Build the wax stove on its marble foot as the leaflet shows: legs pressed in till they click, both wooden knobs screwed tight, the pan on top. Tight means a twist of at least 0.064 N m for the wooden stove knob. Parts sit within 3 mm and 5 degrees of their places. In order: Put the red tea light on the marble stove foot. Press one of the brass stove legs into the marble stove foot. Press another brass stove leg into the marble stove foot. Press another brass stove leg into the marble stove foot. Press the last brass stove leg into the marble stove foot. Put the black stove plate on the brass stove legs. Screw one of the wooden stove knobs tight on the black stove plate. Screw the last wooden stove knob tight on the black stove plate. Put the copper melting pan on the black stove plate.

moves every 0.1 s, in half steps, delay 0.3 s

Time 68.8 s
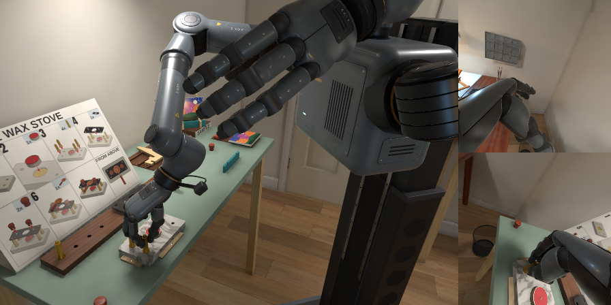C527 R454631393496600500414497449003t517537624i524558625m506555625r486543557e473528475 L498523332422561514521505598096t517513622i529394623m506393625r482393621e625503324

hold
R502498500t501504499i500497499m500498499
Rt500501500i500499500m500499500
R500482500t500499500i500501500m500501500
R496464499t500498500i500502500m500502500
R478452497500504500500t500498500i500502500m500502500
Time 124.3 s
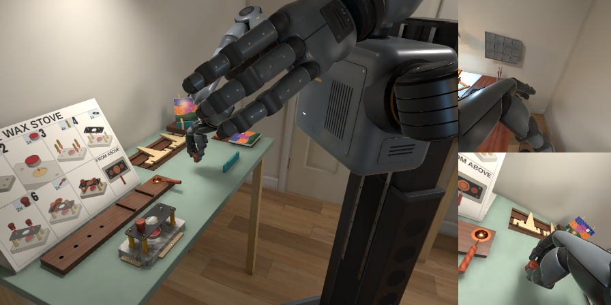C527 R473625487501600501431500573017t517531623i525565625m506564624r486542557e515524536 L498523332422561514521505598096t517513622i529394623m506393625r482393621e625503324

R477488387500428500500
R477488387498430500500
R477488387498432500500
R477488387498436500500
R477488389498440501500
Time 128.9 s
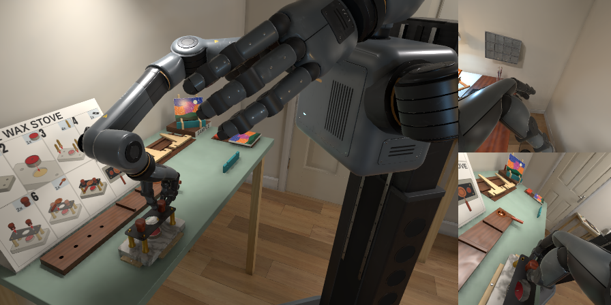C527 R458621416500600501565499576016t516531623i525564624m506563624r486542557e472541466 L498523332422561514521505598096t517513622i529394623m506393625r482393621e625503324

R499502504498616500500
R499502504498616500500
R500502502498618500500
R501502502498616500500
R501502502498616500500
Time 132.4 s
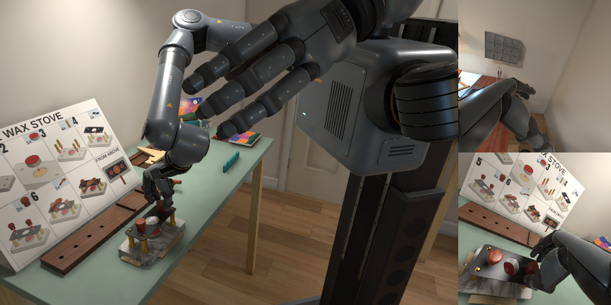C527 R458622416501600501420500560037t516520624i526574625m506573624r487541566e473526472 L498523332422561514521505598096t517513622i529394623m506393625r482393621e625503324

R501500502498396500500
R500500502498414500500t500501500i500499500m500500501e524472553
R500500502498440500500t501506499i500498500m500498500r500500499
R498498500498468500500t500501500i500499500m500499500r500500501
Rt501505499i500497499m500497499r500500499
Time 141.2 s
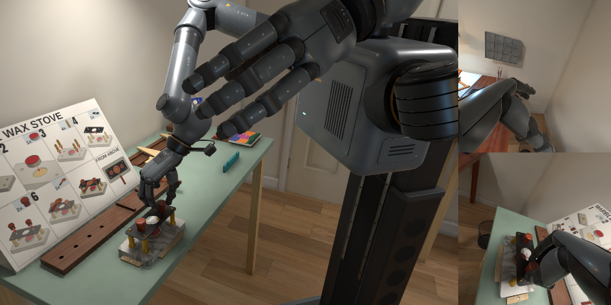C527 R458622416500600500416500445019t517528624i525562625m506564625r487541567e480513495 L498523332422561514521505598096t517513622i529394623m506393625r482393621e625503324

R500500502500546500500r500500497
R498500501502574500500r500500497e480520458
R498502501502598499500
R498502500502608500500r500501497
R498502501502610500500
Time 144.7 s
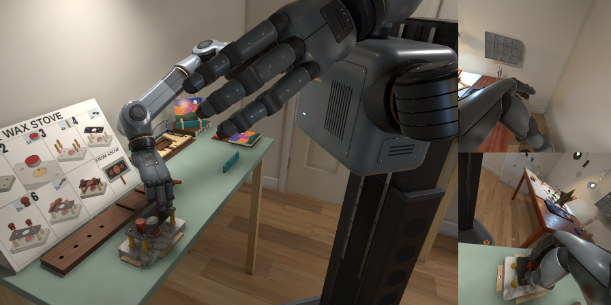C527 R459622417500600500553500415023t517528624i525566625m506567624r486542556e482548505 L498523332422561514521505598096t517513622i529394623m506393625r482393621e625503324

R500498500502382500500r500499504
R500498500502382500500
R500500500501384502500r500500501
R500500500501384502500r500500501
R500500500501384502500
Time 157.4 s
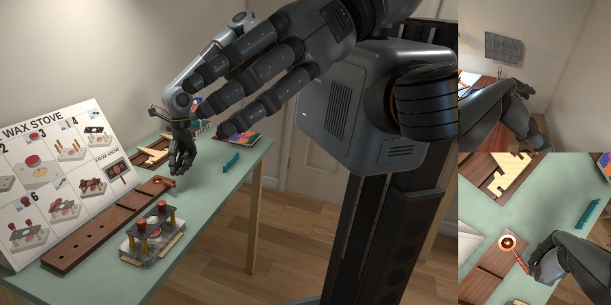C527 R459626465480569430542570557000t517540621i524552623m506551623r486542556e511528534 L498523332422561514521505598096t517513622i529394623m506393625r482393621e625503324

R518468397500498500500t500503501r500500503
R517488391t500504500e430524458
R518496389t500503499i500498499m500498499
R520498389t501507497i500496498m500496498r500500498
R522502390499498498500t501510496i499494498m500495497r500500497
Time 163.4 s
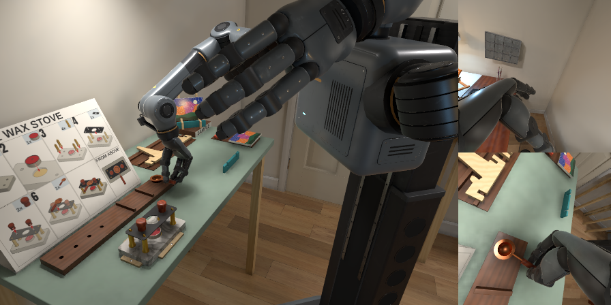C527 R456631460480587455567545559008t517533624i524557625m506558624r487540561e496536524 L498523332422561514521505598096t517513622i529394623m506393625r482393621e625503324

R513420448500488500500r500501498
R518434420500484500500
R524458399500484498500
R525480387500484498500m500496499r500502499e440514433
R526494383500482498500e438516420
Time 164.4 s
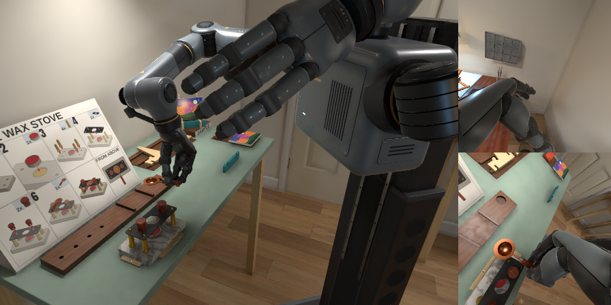C527 R466610420492587452551545573008t517533624i524557625m506558625r486543556e481534506 L498523332422561514521505598096t517513622i529394623m506393625r482393621e625503324

R509540465498494500500
R503528488
hold
hold
hold
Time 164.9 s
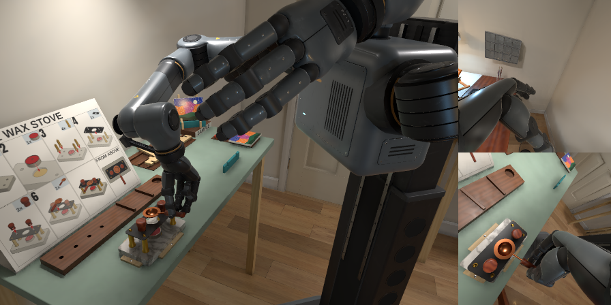C527 R471618401497588452545544578008t516533624i524557625m506558625r486543556e474542485 L498523332422561514521505598096t517513622i529394623m506393625r482393621e625503324

R500506500503502505500
R498514501505504505500
R498516500503502503500
R500516500
R502514500
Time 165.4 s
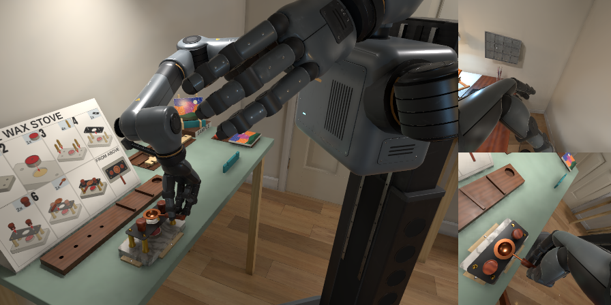C527 R470619402496588453545544578008t516533624i524557625m506558625r486543556e474542485 L498523332422561514521505598096t517513622i529394623m506393625r482393621e625503324

R500512500
R500508500
R500504502
hold
hold
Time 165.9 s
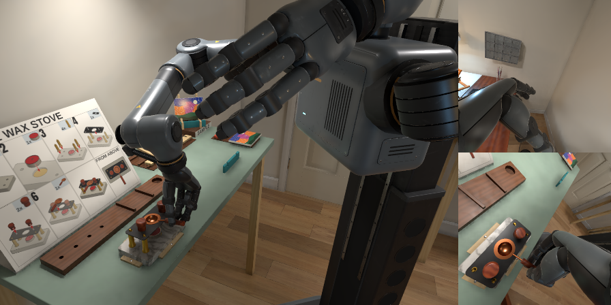C527 R470623401494589454545544578008t516533624i524557625m506558625r486543556e474544483 L498523332422561514521505598096t517513622i529394623m506393625r482393621e625503324

R500500500
hold
Rt502508498i500494498m500497499
Rt501503499i500498499m500499499
R500496500t500499500i500501500m500501500
Rt500499500
R500494500t500498500i500502500m500502500
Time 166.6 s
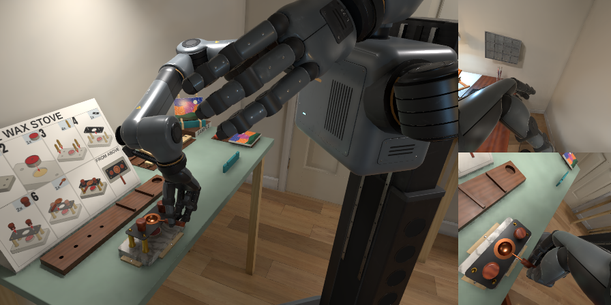C527 R470624402494589454545544578008t516533624i524557625m506558625r486543556e474544483 L498523332422561514521505598096t517513622i529394623m506393625r482393621e625503324

R501488504t500498500i500502500m500503500
R502480509t500495500i501507500m500506500r500499502
R503464513t500490500i501512500m500511500r500499505
R506446518t500493500r500499505
R516434517r500499505
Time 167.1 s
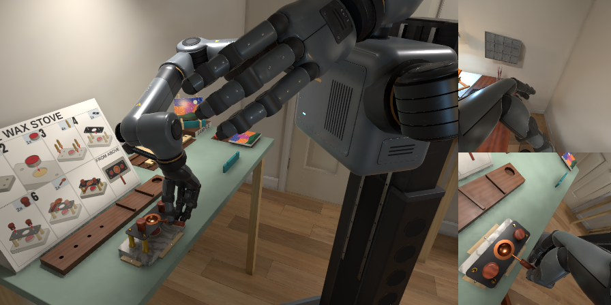C527 R470621402494589454545543578014t517530624i525560625m506561625r486543556e474544484 L498523332422561514521505598096t517513622i529394623m506393625r482393621e625503324

R526430511r500499505
R540434498r500499504
R549446486r500499503e498472491
R541462484i500500499
R526478488
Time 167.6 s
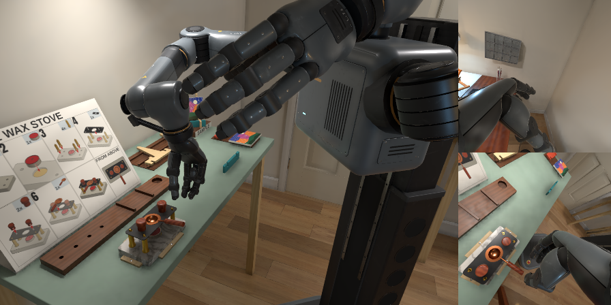C527 R474607406494588454545544578032t516523624i526571625m506571625r487541563e475536490 L498523332422561514521505598096t517513622i529394623m506393625r482393621e625503324

R514490495r500500501
R504496499500500500500
hold
hold
hold
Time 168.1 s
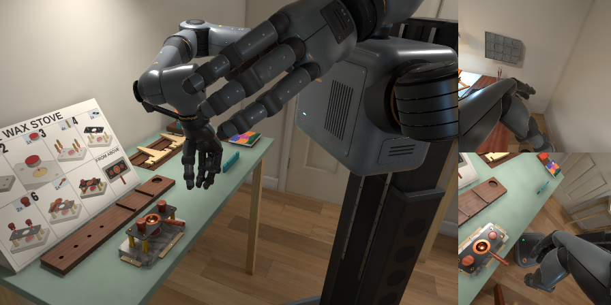C527 R483598403494589454545544578033t516522624i526571624m506571625r487540566e474532488 L498523332422561514521505598096t517513622i529394623m506393625r482393621e625503324

hold
hold
hold
hold
hold
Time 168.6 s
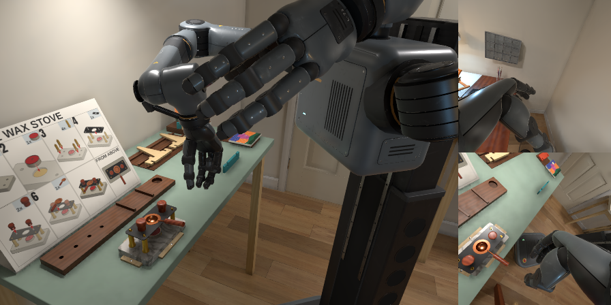C527 R483598403494589454545544578033t516522624i526571624m506571625r487540567e474532487 L498523332422561514521505598096t517513622i529394623m506393625r482393621e625503324

hold
hold
hold
hold
hold
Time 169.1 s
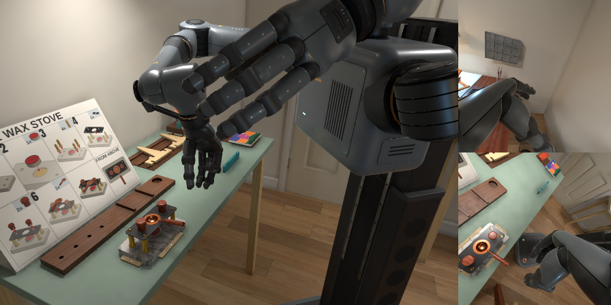C527 R483598403494589454545544578033t516522624i526571624m506571625r487540567e474532487 L498523332422561514521505598096t517513622i529394623m506393625r482393621e625503324

done
